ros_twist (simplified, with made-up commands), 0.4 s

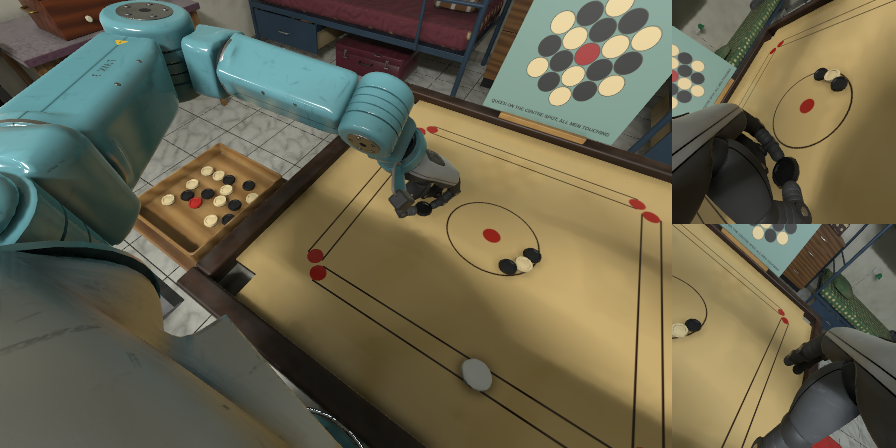R 527 -212 870, 0 0 -100, 100 0 0, 96, tips 15 -12 123, 21 106 124, 4 106 125. L 543 140 771, 1 0 -100, -88 47 -1, 15, tips 17 -26 106, 18 -67 108, 6 -45 65. Camera 222 49 1142, 44 40 -81, 67 -74 0

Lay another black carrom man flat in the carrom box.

right_twist: {linear: {x: 0.000, y: 0.000, z: 0.000}, angular: {x: 0.00, y: 0.00, z: 0.00}}
right_gripper: {position: 0.096}
right_thumb: {thumb_x: 0.000, thumb_y: 0.000, thumb_z: 0.000}
right_index: {index_x: 0.000, index_y: 0.000, index_z: 0.000}
right_middle: {middle_x: 0.000, middle_y: 0.000, middle_z: 0.000}
left_twist: {linear: {x: -0.122, y: 0.202, z: 0.003}, angular: {x: 0.00, y: 0.00, z: -0.20}}
left_gripper: {position: 0.011}
left_thumb: {thumb_x: 0.000, thumb_y: 0.000, thumb_z: 0.000}
left_index: {index_x: 0.000, index_y: 0.000, index_z: 0.000}
left_middle: {middle_x: 0.000, middle_y: 0.000, middle_z: 0.000}
